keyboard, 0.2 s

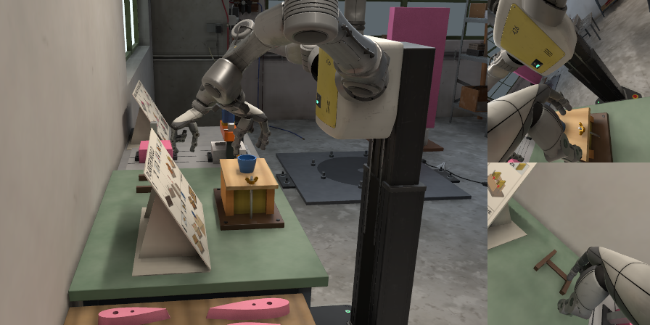R -208 521 1736, 0 100 0, -96 0 -27, 24, tips 14 22 134, 16 79 135, 7 47 80, -11 44 71. L 21 389 1316, -9 98 17, -74 5 -67, 69, tips 12 -8 134, 26 -94 136, 7 -93 135, -11 -43 71. Base. Camera 1448, 0 31 95, 100 -1 0

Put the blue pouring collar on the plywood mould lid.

esc
